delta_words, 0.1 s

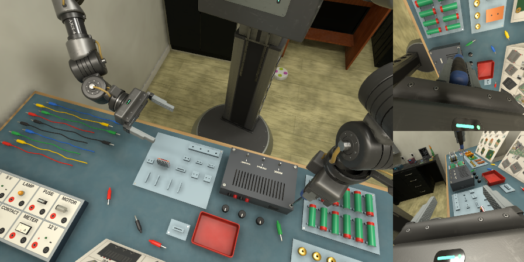R -114 554 372, 88 26 -39, -40 0 -92, 110. L 253 501 154, 1 100 0, -68 0 -73, 29. Base. Camera 719, -1 85 53, 100 2 0

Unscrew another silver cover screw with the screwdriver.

R near 1 L left 1 down 2 ccw 28 tipleft 1 close 29 B500500500
